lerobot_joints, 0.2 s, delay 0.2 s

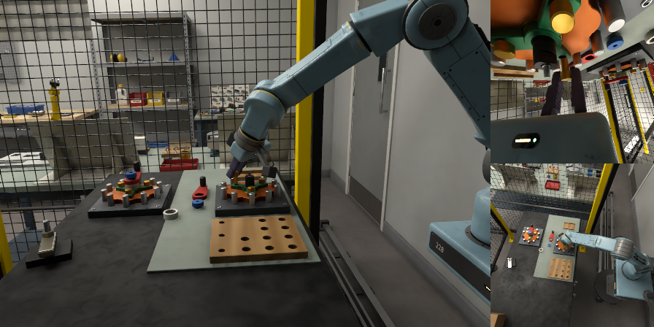R joints -17 39 -34 94 1 29 21, 675 -115 72, 40 -33 -85, 66 75 2, 15. Torso joints 587. Base. Camera 683 694 318, -5 -96 -27, -100 6 -3
{"j1.pos": -17.0, "j2.pos": 38.9, "j3.pos": -34.3, "j4.pos": 93.8, "j5.pos": 1.3, "j6.pos": 29.5, "j7.pos": 21.2, "grip.pos": 20, "t1.pos": 587.1, "forward.pos": 0.0, "left.pos": 0.0, "turn_left.pos": 0.0}

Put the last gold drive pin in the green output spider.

{"j1.pos": -16.9, "j2.pos": 38.9, "j3.pos": -34.2, "j4.pos": 94.2, "j5.pos": 1.5, "j6.pos": 29.0, "j7.pos": 21.3, "grip.pos": 0, "t1.pos": 587.1, "forward.pos": 0.0, "left.pos": 0.2, "turn_left.pos": 0.0}
